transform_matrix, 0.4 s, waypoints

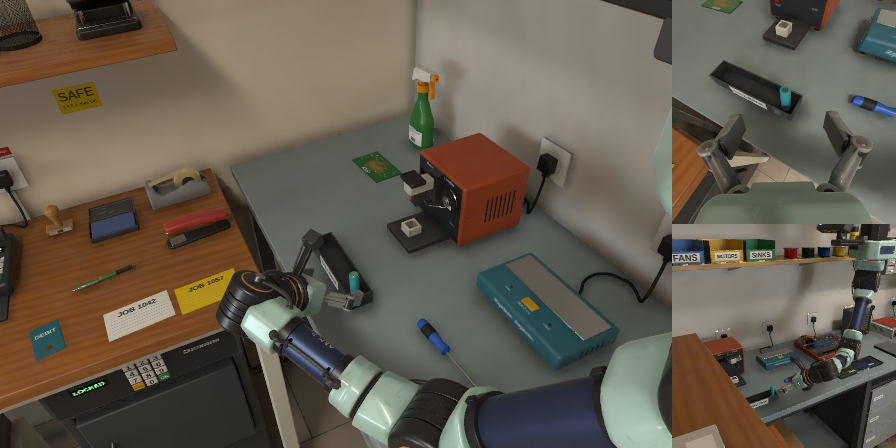R 535 79 87, 41 -71 -57, -87 -50 0, 96. Base. Camera -57 291 742, 72 -27 -63, -41 -91 -7
matrix: 0.287 -0.866 0.409 0.535 -0.497 -0.500 -0.709 0.079 0.819 0.000 -0.574 0.087; gripper: 0.096
base: 0.000 0.000 0.000

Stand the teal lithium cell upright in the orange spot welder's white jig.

matrix: 0.287 -0.866 0.409 0.544 -0.497 -0.500 -0.709 0.061 0.819 0.000 -0.574 0.075; gripper: 0.056
